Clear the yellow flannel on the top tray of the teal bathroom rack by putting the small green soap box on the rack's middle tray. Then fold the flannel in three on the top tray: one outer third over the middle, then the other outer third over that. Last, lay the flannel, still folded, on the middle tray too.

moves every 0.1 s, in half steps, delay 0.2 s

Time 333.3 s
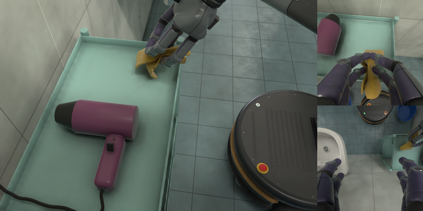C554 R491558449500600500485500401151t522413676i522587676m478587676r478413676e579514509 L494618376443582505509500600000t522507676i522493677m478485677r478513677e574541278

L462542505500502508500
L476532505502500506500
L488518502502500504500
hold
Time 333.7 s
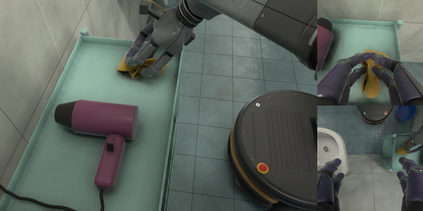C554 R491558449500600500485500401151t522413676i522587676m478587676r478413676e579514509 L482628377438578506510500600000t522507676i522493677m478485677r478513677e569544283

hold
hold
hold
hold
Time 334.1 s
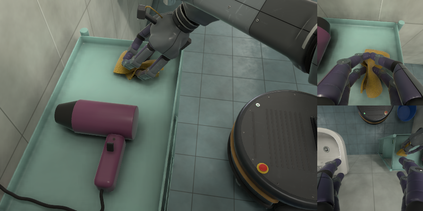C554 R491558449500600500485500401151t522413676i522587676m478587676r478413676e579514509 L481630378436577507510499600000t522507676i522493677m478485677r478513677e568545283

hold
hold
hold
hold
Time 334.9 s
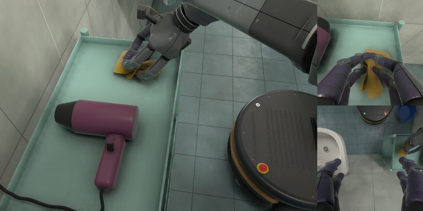C554 R491558449500600500485500401151t522413676i522587676m478587676r478413676e579514509 L481630378436577507510499600000t522507676i522493677m478485677r478513677e568545283

hold
hold
hold
hold
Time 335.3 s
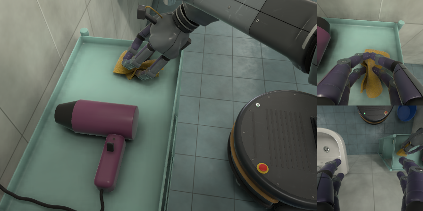C554 R491558449500600500485500401151t522413676i522587676m478587676r478413676e579514509 L481630378436577507510499600000t522507676i522493677m478485677r478513677e568545283

hold
hold
hold
hold
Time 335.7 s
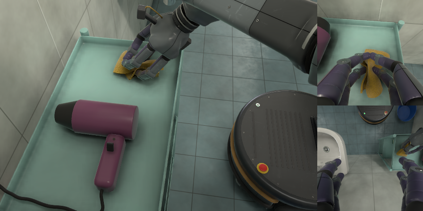C554 R491558449500600500485500401151t522413676i522587676m478587676r478413676e579514509 L481630378436577507510499600000t522507676i522493677m478485677r478513677e568545283

hold
hold
hold
hold
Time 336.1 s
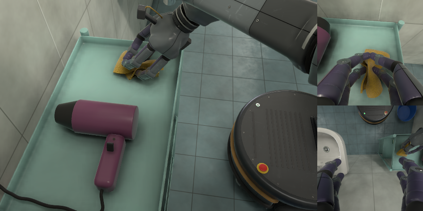C554 R491558449500600500485500401151t522413676i522587676m478587676r478413676e579514509 L481630378436577507510499600000t522507676i522493677m478485677r478513677e568545283

hold
hold
hold
hold
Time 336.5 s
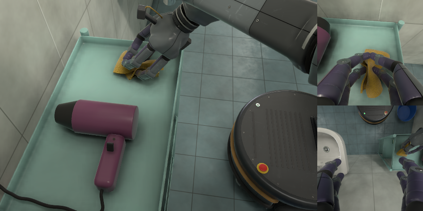C554 R491558449500600500485500401151t522413676i522587676m478587676r478413676e579514509 L481630378436577507510499600000t522507676i522493677m478485677r478513677e568545283

hold
L494482500500500506500
L486460498500500510500
L482448498500500512500
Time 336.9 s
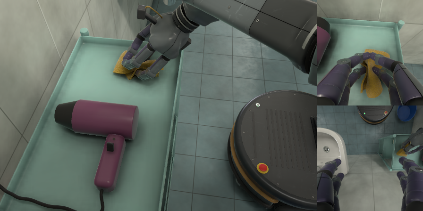C554 R491558449500600500485500401151t522413676i522587676m478587676r478413676e579514509 L481630378436577507510499600000t522507676i522493677m478485677r478513677e568545283

L482446500500500514500e504484496
L478450500500500514500
L470454503500500514500
L460466505502500514500
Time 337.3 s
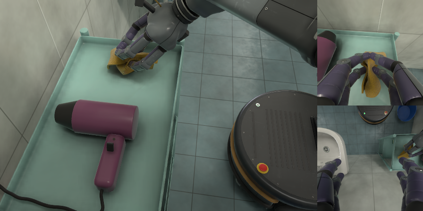C554 R491558449500600500485500401151t522413676i522587676m478587676r478413676e579514509 L477620378430571507510500600000t522507676i522493677m478485677r478513677e569543282

L454478505502500514500
L462500505500500512500
L476522505500500508500
L498538502500500502500
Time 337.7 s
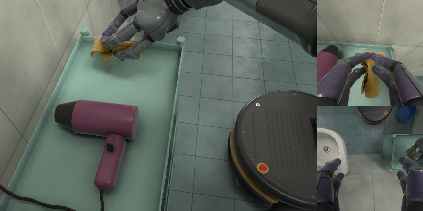C554 R491558449500600500485500401151t522413676i522587676m478587676r478413676e579513509 L468612379423563508510499600000t522507676i522493677m478485677r478513677e568542283

L520544498500500496500
L536542495500500492500e504504492
L544536493500500492500e510502488
L546532493498500492500e512506486
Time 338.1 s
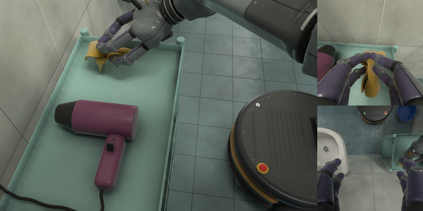C554 R491558449500600500485500401151t522413676i522587676m478587676r478413676e579513509 L467619379422562508509500600000t522507676i522493677m478485677r478513677e567545285

L546532493498500492500e510504492
L540528495500500492500
L532522495500500492500
L518512498
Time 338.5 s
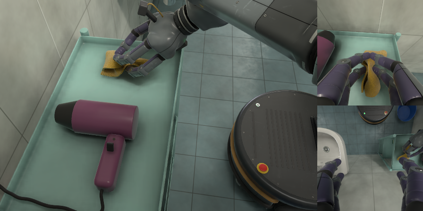C554 R491558449500600500485500401151t522413676i522587676m478587676r478413676e579514509 L477626377426567507509500600000t522507676i522493677m478485677r478513677e569545282

hold
hold
L500500500
hold
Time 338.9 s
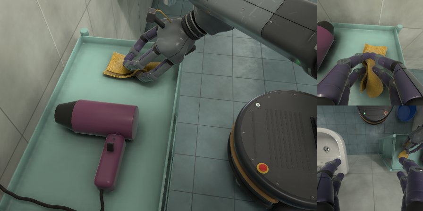C554 R491558449500600500485500401151t522413676i522587676m478587676r478413676e579514509 L481629377428569507509500600000t522507676i522493677m478485677r478513677e570546281

Li500516493
Lt500497497i500508495m500510495r500490495
Lt500509499i500493498m500498498r500503498
Lt500517500i500483499m500490499r500511499
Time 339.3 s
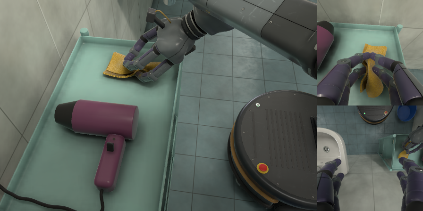C554 R491558449500600500485500401151t522413676i522587676m478587676r478413676e579514509 L481630377428569507509500600000t522507676i522493677m478485677r478513677e570546281

Lt500516500i500482500m500489499r500512499
Lt500511500m500490500r500511499
Lm500496500r500505500
Lr500501500
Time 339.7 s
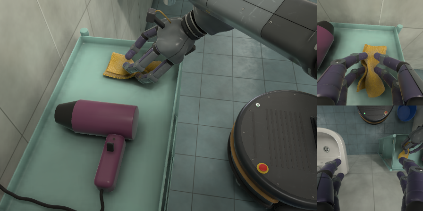C554 R491558449500600500485500401151t522413676i522587676m478587676r478413676e579514509 L481630377428569507509500600021t522521676i522480676m478478676r478522676e570546281

Lt500503500i500497500m500499500r500501500
hold
L500498500500500498500t500505500i500495500m500496500r500504500
L500488494498500490500t500505500i500494500m500495500r500505500
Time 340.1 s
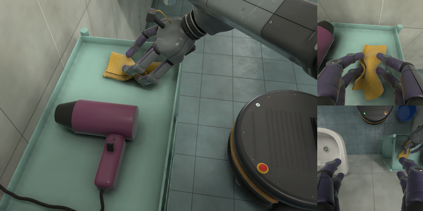C554 R491558449500600500485500401151t522413676i522587676m478587676r478413676e579514509 L481630377428569507509500600032t522526676i522474676m478473676r478527676e570546281

L496476490498500484500
L494474490497502476500
L494480492497504472500t500496500i500504500m500504500r500496500
L494486494497504470500t500497499i500505499m500504499r500496499
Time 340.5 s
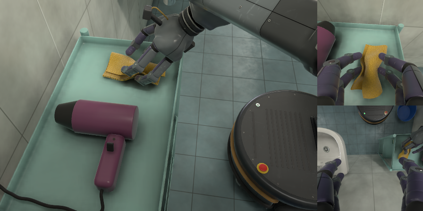C554 R491558449500600500485500401151t522413676i522587676m478587676r478413676e579514509 L481627375433574506509500600044t522532676i522468676m478469676r478531676e570544281

L494492496495504470500t500498500i500503500m500502500r500498500
L492494496495504470500t500498500i500503500m500502500r500498500
L492494496495504470500t500495500i500506499m500507499r500494499
L494494496495506470500t500500501i500501500m500501500r500499500
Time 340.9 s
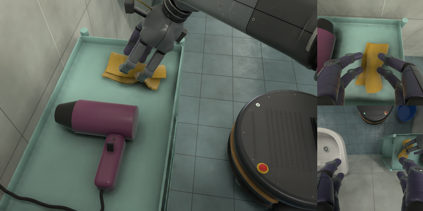C554 R491558449500600500485500401151t522413676i522587676m478587676r478413676e579514509 L480624374450587505512501599038t522529675i522471675m478471675r478529675e568542283

L494496496497506470500t500497499i500506499m500506499r500494499
L494498496497504470500t500502500i500498501m500497501r500502501
L494498498495504470500t500501500
L494498498495506472500
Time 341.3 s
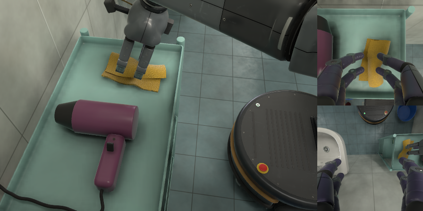C554 R491558449500600500485500401151t522413676i522587676m478587676r478413676e579514509 L480624373471596504517501599033t522527676i522475675m478475675r478526675e563542288

L492500498495506474500e471494541
L494500498496504478500i500499500e475494537
L496496500498502484500
L500498500
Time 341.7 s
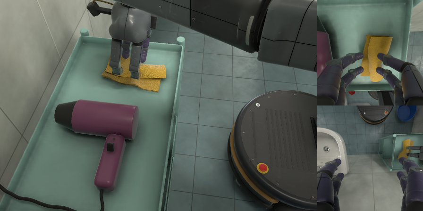C554 R491558449500600500485500401151t522413676i522587676m478587676r478413676e579514509 L479624372492600501521500598035t522527676i522473676m478473676r478527676e557542296

R502500500 L500500498500500498500
hold
hold
hold
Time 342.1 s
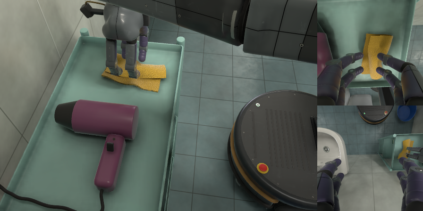C554 R491558449500600500485500401151t522413676i522587676m478587676r478413676e579514509 L479623372500600501522499598035t522528676i522473676m478472676r478527676e555542300

hold
L502500500
hold
hold
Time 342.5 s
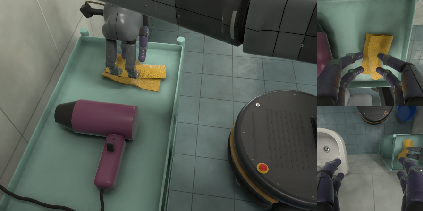C554 R491558449500600500485500401151t522413676i522587676m478587676r478413676e579514509 L479623372500600501522499598035t522528676i522473676m478472676r478527676e555542300

hold
hold
L500500500
hold
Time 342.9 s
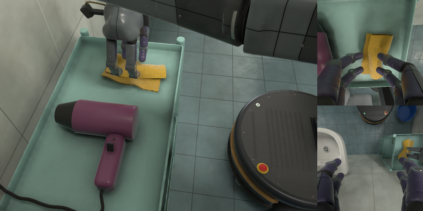C554 R491558449500600500485500401151t522413676i522587676m478587676r478413676e579514509 L479623372500600501522500598035t522528676i522473676m478472676r478527676e555542300

hold
hold
hold
hold
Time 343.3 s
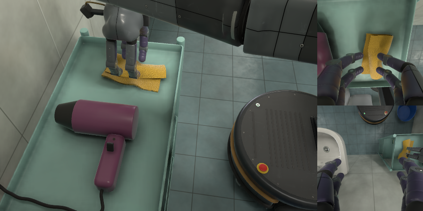C554 R491558449500600500485500401151t522413676i522587676m478587676r478413676e579514509 L479623372500600501522500598035t522528676i522473676m478472676r478527676e555542300

hold
hold
hold
hold
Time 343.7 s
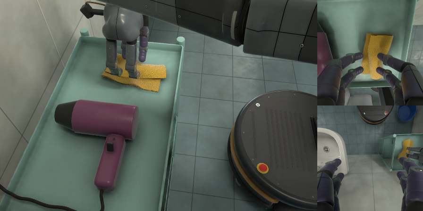C554 R491558449500600500485500401151t522413676i522587676m478587676r478413676e579514509 L479623372500600501522500598035t522528676i522473676m478472676r478527676e555542300

hold
hold
hold
hold
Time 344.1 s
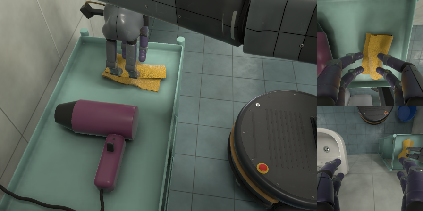C554 R491558449500600500485500401151t522413676i522587676m478587676r478413676e579514509 L479623372500600501522500598035t522528676i522473676m478472676r478527676e555542300

hold
hold
hold
hold
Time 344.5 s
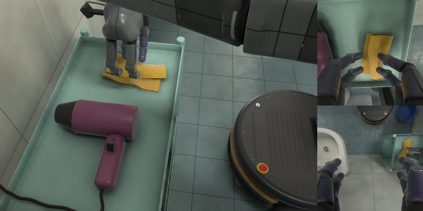C554 R491558449500600500485500401151t522413676i522587676m478587676r478413676e579514509 L479623372500600501522500598035t522528676i522473676m478472676r478527676e555542300

hold
hold
hold
hold
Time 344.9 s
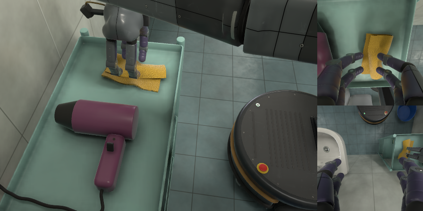C554 R491558449500600500485500401151t522413676i522587676m478587676r478413676e579514509 L479623372500600501522500598035t522528676i522473676m478472676r478527676e555542300

hold
hold
hold
hold
